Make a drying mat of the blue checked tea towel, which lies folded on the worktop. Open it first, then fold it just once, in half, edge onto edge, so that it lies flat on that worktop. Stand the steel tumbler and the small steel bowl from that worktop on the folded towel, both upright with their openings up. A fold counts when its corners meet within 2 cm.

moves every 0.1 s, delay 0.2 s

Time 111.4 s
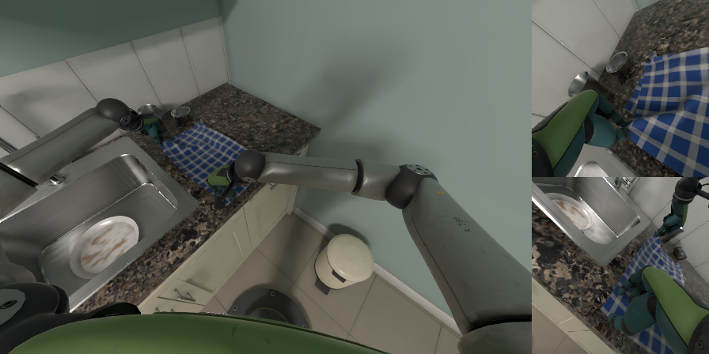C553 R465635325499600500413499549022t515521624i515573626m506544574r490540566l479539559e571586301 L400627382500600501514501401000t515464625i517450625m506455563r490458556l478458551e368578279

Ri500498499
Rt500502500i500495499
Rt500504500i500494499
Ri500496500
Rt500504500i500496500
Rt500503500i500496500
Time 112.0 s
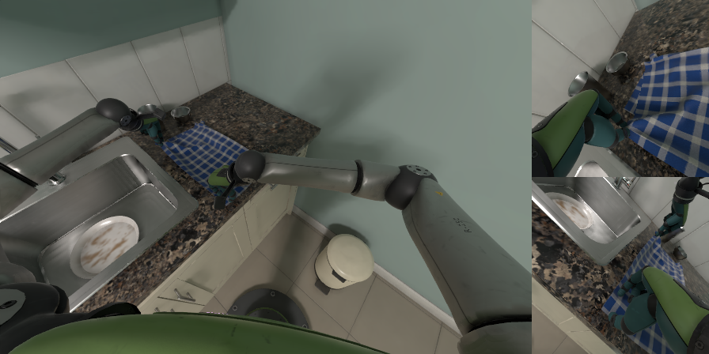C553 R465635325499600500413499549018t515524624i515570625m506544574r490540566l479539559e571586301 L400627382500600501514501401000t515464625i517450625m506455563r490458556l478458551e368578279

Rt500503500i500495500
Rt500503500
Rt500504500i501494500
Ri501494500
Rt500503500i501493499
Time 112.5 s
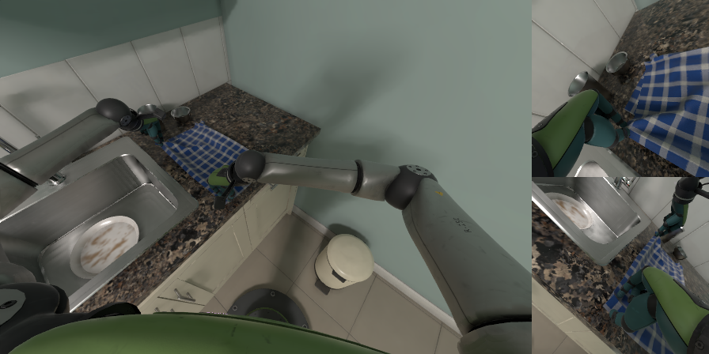C553 R465635325499600500413499549012t515528624i515567626m506544574r490540566l479539559e571586301 L400627382500600501514501401000t515464625i517450625m506455563r490458556l478458551e368578279

Rt500503500i501492499
Rt500503500i501492499
Rt500503500
Rt499503500i500498499
Rt499503500
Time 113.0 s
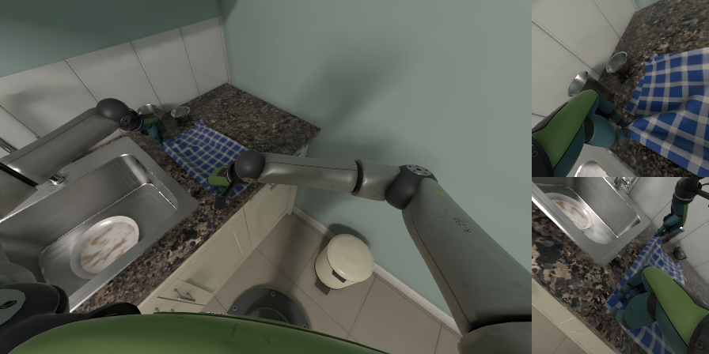C553 R465635326499600500413499549005t516533624i515562626m506544574r490540566l479539559e571586301 L400627382500600501514501401000t516464625i517450625m506455563r490458556l478458551e368578279

Rt500504500
Rt500504500
Rt500504500
Rt500504500
Rt500504500i500498500
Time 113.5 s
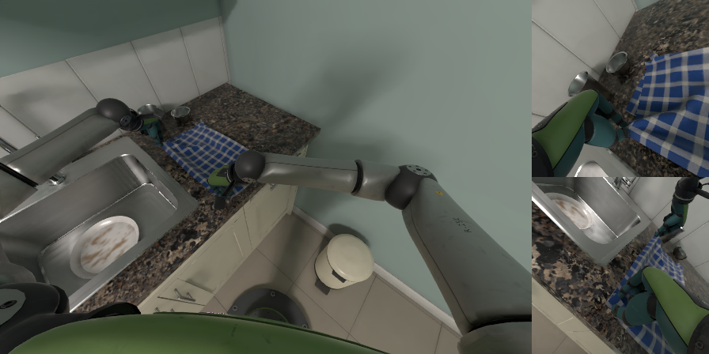C553 R465635325499600500413499549001t515538624i515563626m506544574r490540566l479539559e571586301 L400627382500600501514501401000t516464625i517450625m506455563r490458556l478458551e368578279

Rt500504500
Rt500505500
Rt500505500
hold
Ri501496499
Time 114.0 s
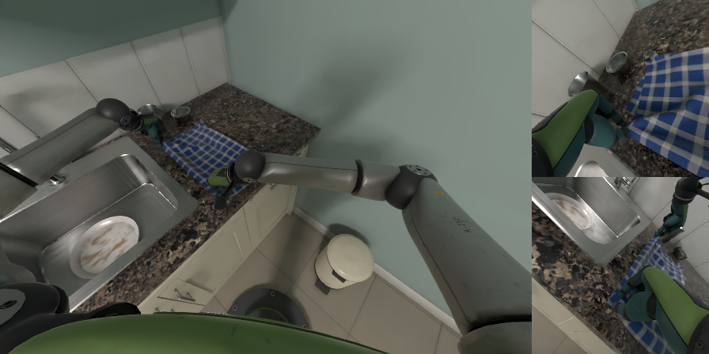C553 R465635325499600500413499549000t515543625i515563626m506544574r490540566l479539559e571586301 L400627382500600501514501401000t516464625i517450625m506455563r490458556l478458551e368578279

Rt500504498i501491498r500500499
Rt501508496i502486496m500500497r500500497l500500498
Rt501510495i502484495
Rt501509496m500500497r500500497l501500497
Rm500500497r500500497
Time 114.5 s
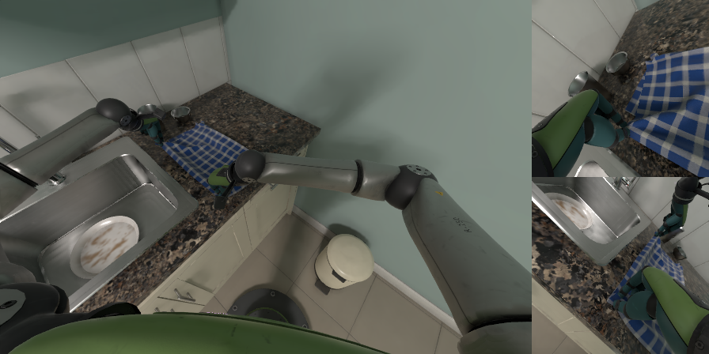C553 R465635326499600500413499549000t515546624i515562626m506544572r490540564l479539558e571586301 L400627382500600501514501401000t516464625i517450625m506455563r490458556l478458551e368578279

Ri502486496m500500497l501501498
Rm500500497r500500497l500500498
Rm500500497l500500498
Rm500500497r500501497l500500498
Rm500500497l500501498
Rm500500497r500501498l500501498
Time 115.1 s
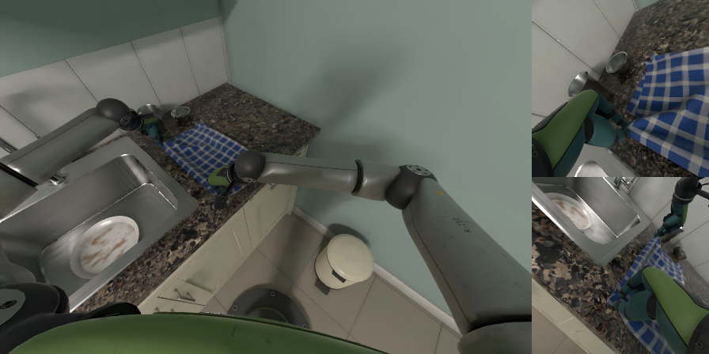C553 R465635326499600500413499549000t515546624i515561626m506544567r490540560l479540554e571586301 L400627382500600501514500401000t516464625i517450625m506455563r490458556l478458551e368578279

Rm500500497r500501498
Rm500501498l500501499
Rr500501499l500501499
Rr500501499
Rr499502499
R501500500t501511495i503484494
R503493503t502516493i504480492
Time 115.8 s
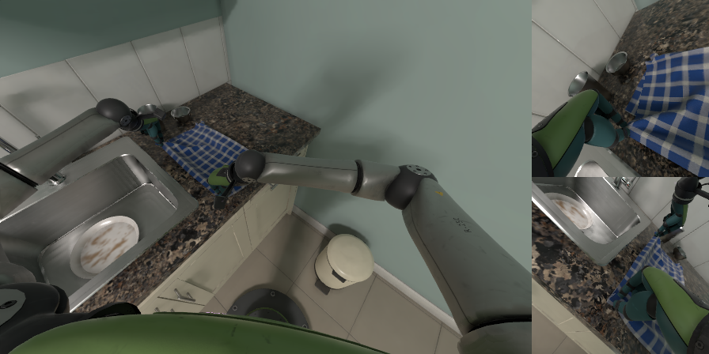C553 R465635326499600500413499549000t515546624i515561626m507545563r490542556l478542551e571586301 L400627382500600501514500401000t516464625i517450625m506455563r490458556l478458551e368578279

R506486507e505487503
R507482509
R507482508
R504489505
R502496502
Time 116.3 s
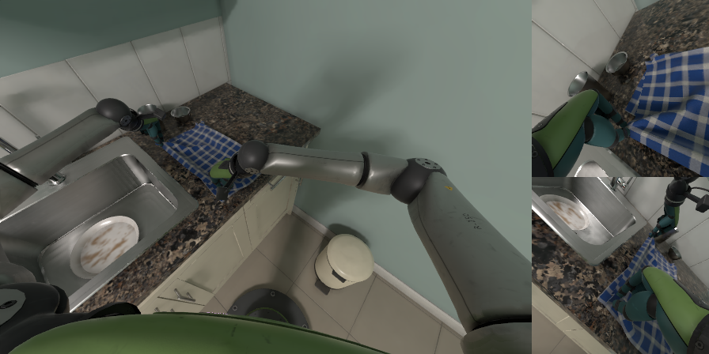C553 R468629329499600500413499549000t516546623i517560626m507545563r489543556l478542551e573582302 L400627382500600501514500401000t516464625i517450625m506455563r490458556l478458551e368578279

hold
hold
hold
R507490507500501500500 L509490510500501500500
R514480514500502500500 L519479521
R518474519500502500500 L525473527
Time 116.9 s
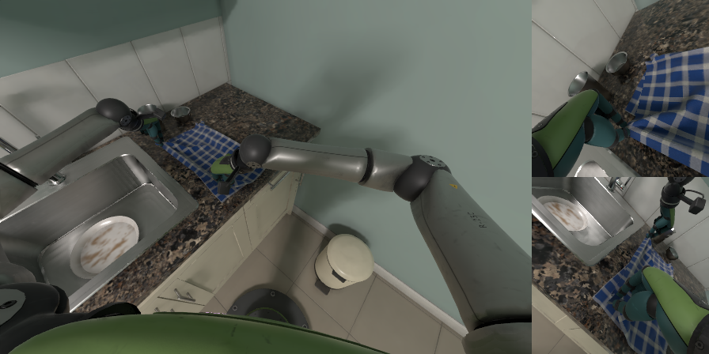C553 R468627329499600500413499549000t516546623i517560626m507545563r489543556l478542551e574580302 L400627382500600501514500401000t516464625i517450625m506455563r490458556l478458551e368578279

R518473520500502500500 L526473527
R518472520500503500500 L526472528
R518472520500503500500 L527472528500501501500r500499500
R519472520500502499500 L527472528
R519472520500502499500e508481500 L527472527
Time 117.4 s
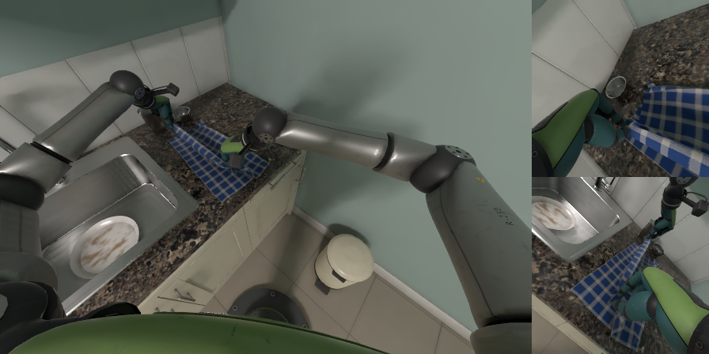C553 R477614339499600501415499553000t516546623i517560626m507545563r489543556l478542551e579573303 L412614395500600500513500401000t516464625i517450625m506455563r490458556l478458551e379580294

R518472520499502500500e508481500 L527472528
R518473520499503500500 L526473527501501500500
R520475521500503500500 L527475528502501500500
R522479523500503500500 L528478529503501500500
R527488527500503500500 L531485530506501500500
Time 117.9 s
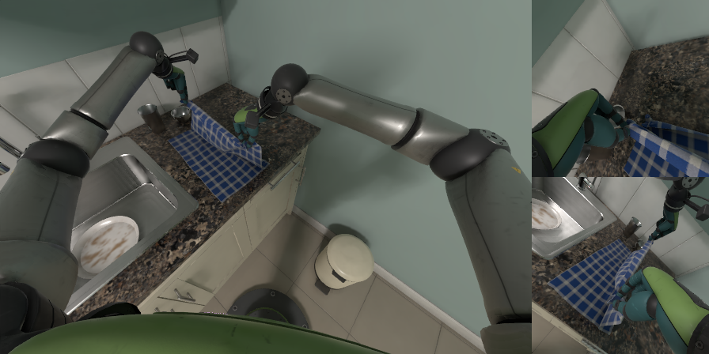C553 R487599350500600500417500557000t516546623i517560626m507545563r489543556l478542551e584564303 L427599410500600500512500401000t516464625i517450625m506455563r490457556l478458551e396575311

R530497529500503500500 L532494530509500499500e528493514
R531508529500503500500 L530504527512500499500
R531517529500503500500 L527512525515501499500
R530523528500503499500 L524520521516501499500
R529526526501503499500 L523523519516501498500
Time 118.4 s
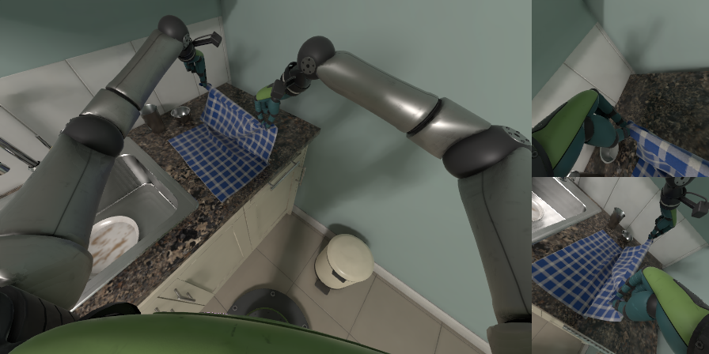C553 R502595365500600500421500561000t516546623i517560626m507545563r489543556l478542551e588562301 L444593426501599513511512401000t516464625i517450625m506455563r490457556l478458551e413570320

R529528525501503500500 L522524519516501498500
R529529526500503500500e501511498 L522525519516500498500
R528529526500503500500e498509499 L521524518515500498500
R527528525 L521524518515501499500
R528529525500502500500 L522524519516501499500
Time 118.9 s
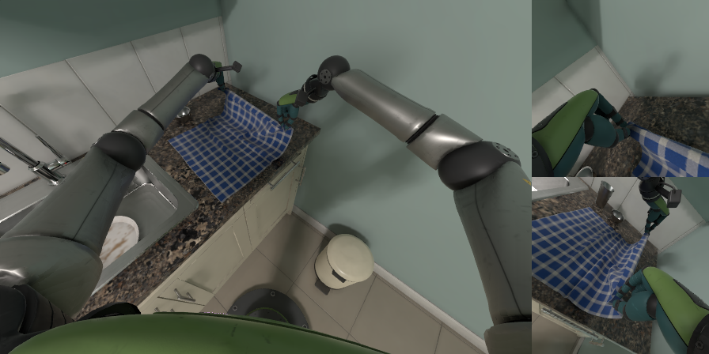C553 R518608379500600500424500565000t516546623i517560626m507545563r489543556l478542551e589569300 L457605438505591540510540409000t516464625i517450625m506455563r490457556l478458551e419581319

R527528524500503499500 L521523518516500498500
R524523520501503499500 L517520515513500499500
R519519516 L514516512510500499500
R511511509 L508509506506500500500
hold
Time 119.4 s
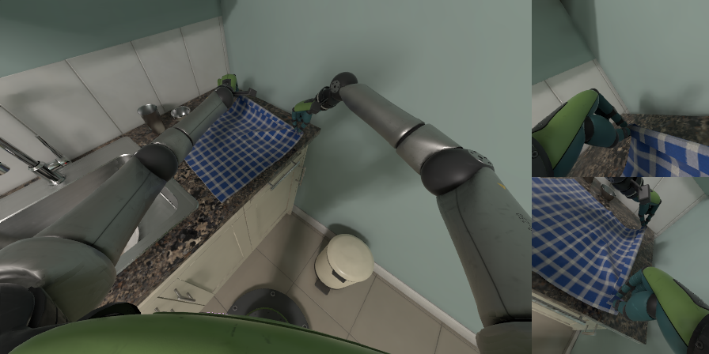C553 R532622392500600500427500569000t516546623i518560626m507545563r489543556l478542551e585574300 L468617448508577563511562422000t516464625i517450625m506455563r490457556l478458551e436589319

L498500500
hold
hold
hold
R493488493502500501500 L491487494501499500500
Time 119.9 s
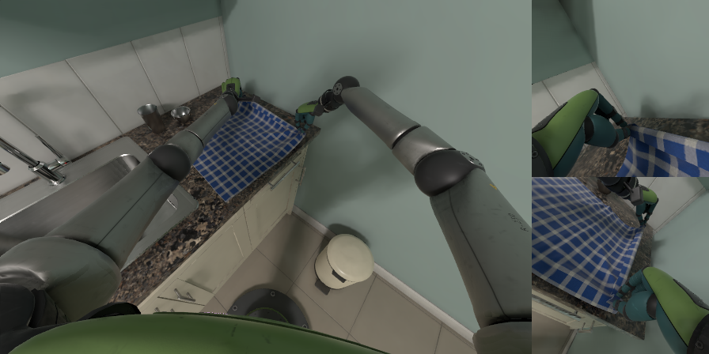C553 R535625394500600500428500569000t516546623i518560626m507545563r489543556l478542551e583575301 L471619450509574567511566425000t516464625i517450625m506455563r490457556l478458551e441589320

R485474485506499502500 L484475487502498500500
R481466480508498503500 L480469481503497500500e455509490
R480464478508498503500e525490491 L480467480503497500500
R479463478508498503500e521488492 L479467480503497500500
R478462478508498503500e517489493 L478467479503497501500
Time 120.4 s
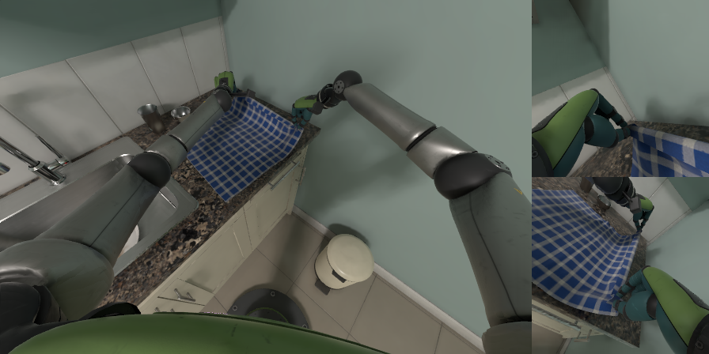C553 R529614389497600509427491568000t516546623i518560626m507545563r489543556l478542551e591574298 L464609444507571570514568428000t516464625i517450625m506455563r490457556l478458551e428593317

R479463478508498503500e514490494 L479467479503497501500
R479462478508498504500e511490495 L479466479503497500500
R479463478508498504500e509490496 L479465479503497500500
R479462478509498503500 L478465479503497500500
R480463479508498503500 L479467480503497500500
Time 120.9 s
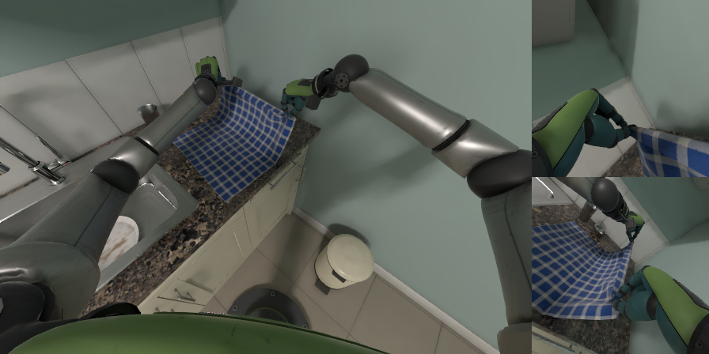C553 R517594378490596525426476563000t516546623i518560626m507545563r489543556l478542551e599568294 L453590433503567574518573434000t516464625i517450625m506455563r490457556l478458551e411593311

R479463479508497503500 L479466479503497500500
R479463479508497503500 L479466478503497501500
R479464479508498503500 L479466479503497501500
R479463478508498504500 L479467478503497500500
R478465477508497503500 L478468477504496500500e478488489
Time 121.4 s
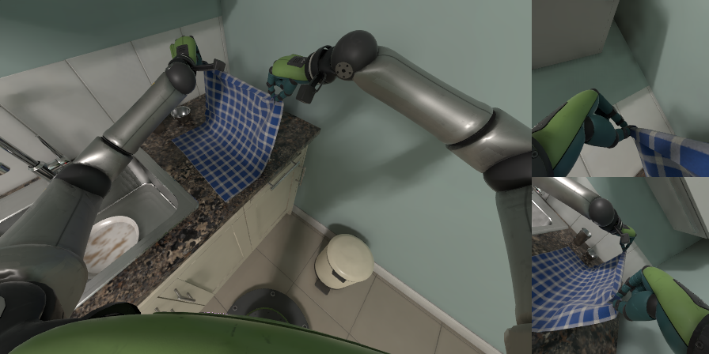C553 R506573367484591539425463555000t516546623i518560626m507545563r489543556l478542551e602563294 L441572423499562579521577440000t516464625i517450625m506455563r490457556l478458551e398590306

R477467475507496502500 L477469475504496501500
R476469474505495502500e493485505 L477471474504496501500
R475471473504495502500e492484505 L475474472505495501500
R474473471504494502500 L474475470506495501500
R474476470502493501500 L473478469506494502500
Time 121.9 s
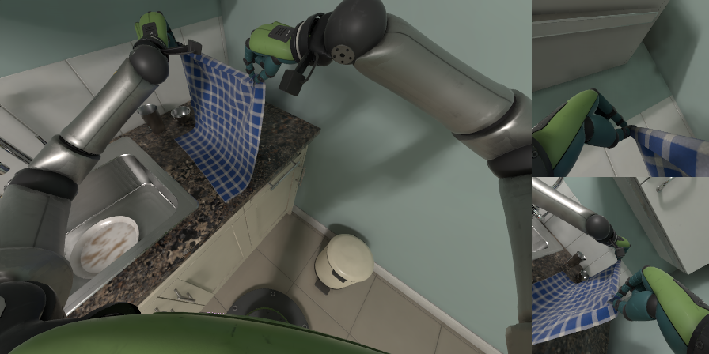C553 R493555354477584549424453544000t516546623i518560626m507545563r489543556l478542551e599556296 L429554410493555583525582448000t516464625i517450625m506455563r490457556l478458551e387584300

R473478468501492501500 L473480467506494502500
R472479467500491500500 L472481466507494502500
R472481467500491500500 L472482466508493502500
R472481467500491500500 L472483466507493502500e476484470
R472482467500491500500 L472484466507493502500
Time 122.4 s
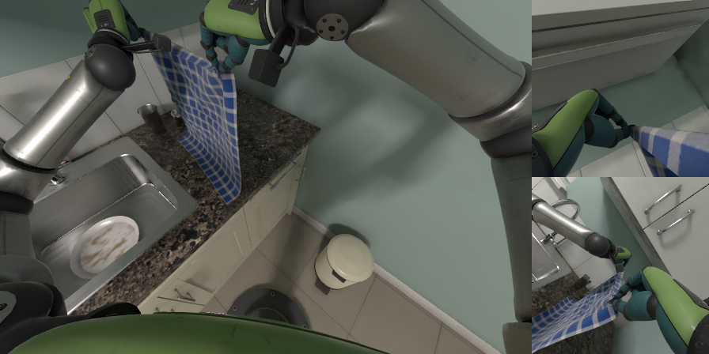C553 R477542337469582548419451531000t516546623i518560626m507545563r489543556l478542551e591549299 L414542393482543588528588462000t516464625i517450625m506455563r490457556l478458551e375581288

R472482467500491500500 L471483466507493502500
R474482469500492500500 L473484468507494502500
R478484473500493500500e482483503 L477486472506494502500
R482488478499494500500 L481489477504495501500
R490493489 L489494488502497501500
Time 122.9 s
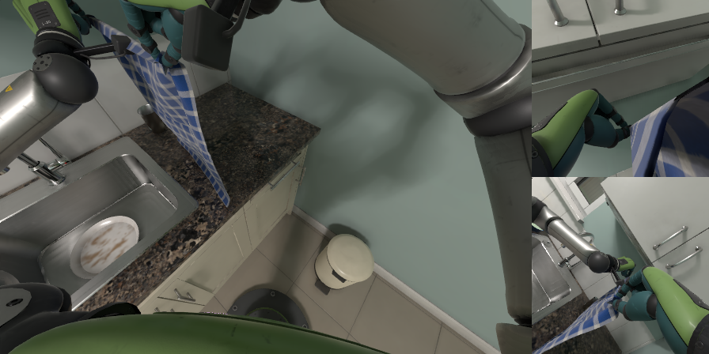C553 R462532320461582543415450518000t516546623i517560626m507545563r489543556l478542551e580541303 L399533376471530591528593478000t516464625i517450625m506455563r490457556l478458551e362571271

L496499496
R501500500
hold
hold
hold
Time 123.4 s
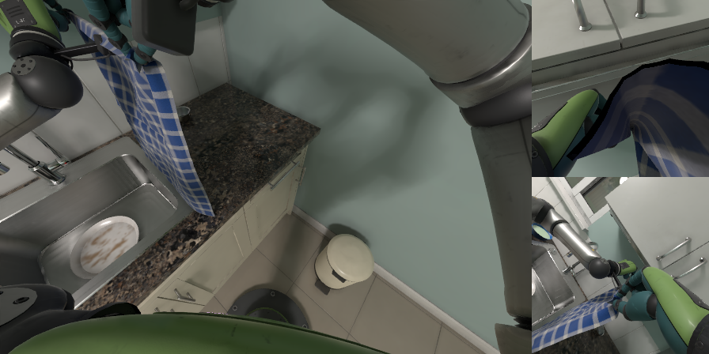C553 R458530315460582541414451515000t516546623i517560626m507545563r489543556l478542551e575537303 L395530371468527591528594482000t516464625i517450625m506455563r490457556l478458551e359564264

hold
hold
hold
hold
hold
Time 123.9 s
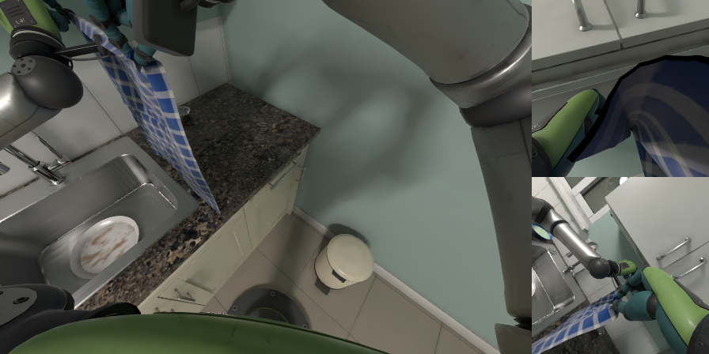C553 R458530315460582541414451515000t516546623i517560626m507545563r489543556l478542551e575537303 L395530371468527591528594482000t516464625i517450625m506455563r490457556l478458551e359564264

hold
hold
hold
hold
hold
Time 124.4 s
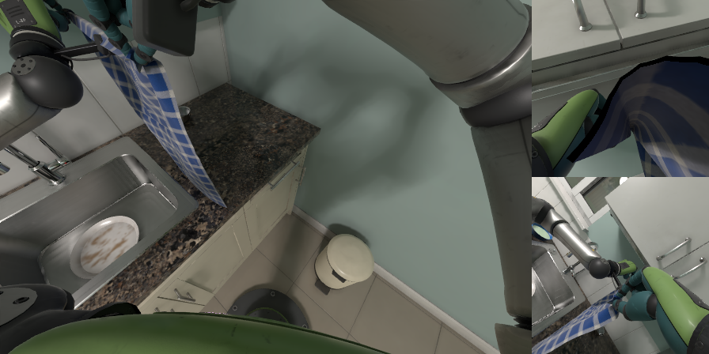C553 R458530315460582540414450515000t516546623i517560626m507545563r489543556l478542551e575537303 L395530371468527591528594482000t516464625i517450625m506455563r490457556l478458551e359564264

hold
hold
hold
hold
hold
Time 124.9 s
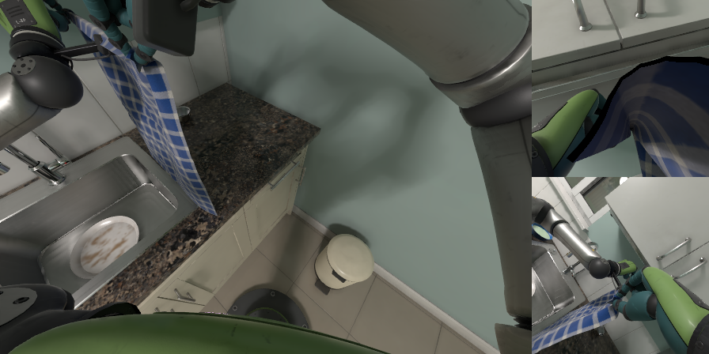C553 R458530315460582540414450515000t516546623i517560626m507545563r489543556l478542551e575537303 L395530371468527591528594482000t516464625i517450625m506455563r490457556l478458551e359564264

hold
hold
hold
hold
hold
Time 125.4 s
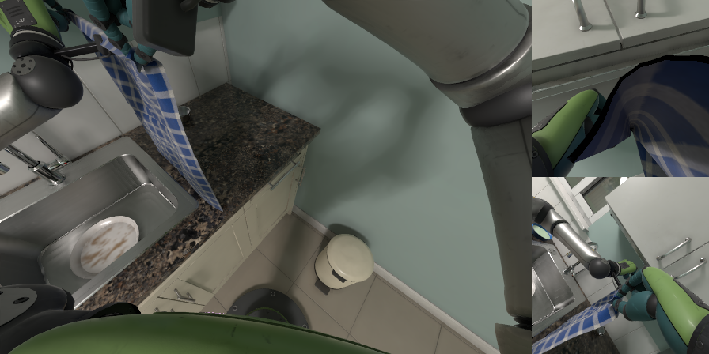C553 R458530315460582540414450515000t516546623i517560626m507545563r489543556l478542551e575537303 L395530371468527591528594482000t516464625i517450625m506455563r490457556l478458551e359564264

hold
hold
R505500505500501500500 L503501505499501499500
R509499509500502500500 L507501510498502499500
R511499512500503500500 L509501512497502500500
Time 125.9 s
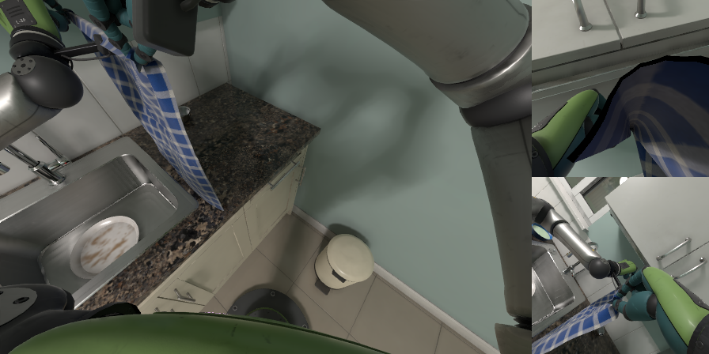C553 R458530316460582541414451515000t516546623i517560626m507545563r489543556l478542551e576537303 L395530371468527591528594482000t516464625i517450625m506455563r490457556l478458551e359564264

R511500512499503499500 L509501511497502500500
R513502515499504498500 L511503514496503499500
R517506520499504498500 L515507520494504499500
R521513525498504497500 L520513525492504498500
R524519528498504496500 L523518527490505498500e518513528
